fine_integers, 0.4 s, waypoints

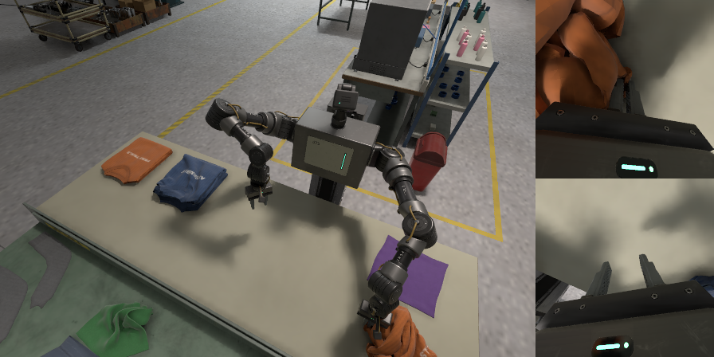R 437 -202 1010, 0 0 -100, 76 -65 -1, 50. L 641 386 836, 0 0 -100, -4 -100 0, 7. Base. Camera 1149 183 2016, -63 -30 -72, -45 89 2
43694,-20242,101030,-28477,-13166,51,5001,64112,38612,83600,-31402,583,-18,705,0,0,0

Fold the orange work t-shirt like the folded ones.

43757,-20170,101015,-28480,-13168,67,5001,63372,36370,87920,-31398,589,23,160,1,0,-3
